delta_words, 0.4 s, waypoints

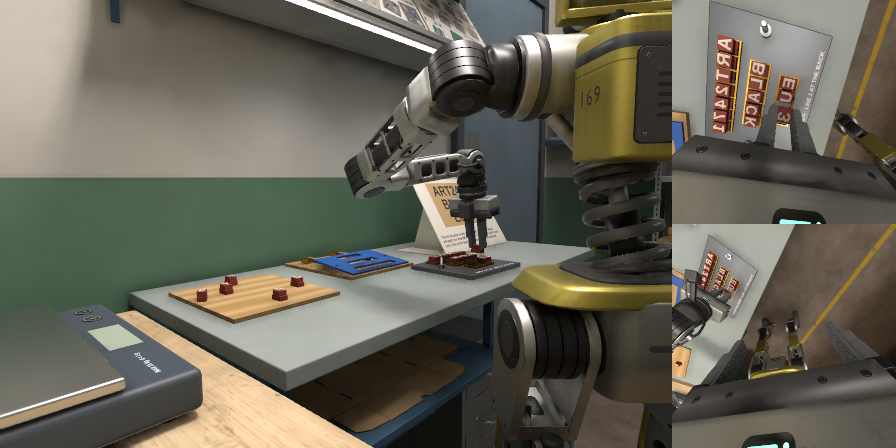R 556 -147 986, 0 100 0, 100 0 -4, 110. L 357 154 1058, 16 98 14, 65 0 -76, 19. Base. Camera 227, 0 9 100, 100 2 0

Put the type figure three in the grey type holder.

R right 0 L down 30 tipaway 0 close 9 B499500500
